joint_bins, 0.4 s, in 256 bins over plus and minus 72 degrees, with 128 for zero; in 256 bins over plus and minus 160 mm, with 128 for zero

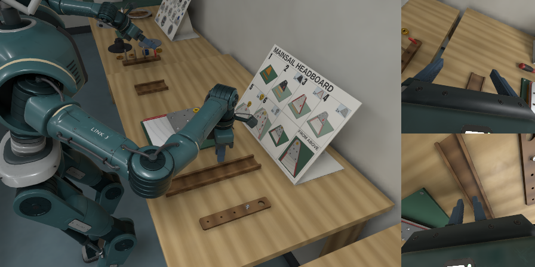R joints 66 53 -68 95 -103 94 54, 482 -289 911, -1 1 -100, -25 -97 -1, 22. L joints 62 89 -63 134 -129 65 62, 446 365 1030, 70 11 -71, 15 -99 0, 110. Torso joints 405. Base. Camera 168 -885 1541, 30 71 -63, 92 -39 0

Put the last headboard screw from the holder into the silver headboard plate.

128 143 128 113 132 121 42 50 128 128 128 128 128 128 128 254 128 128 128 128
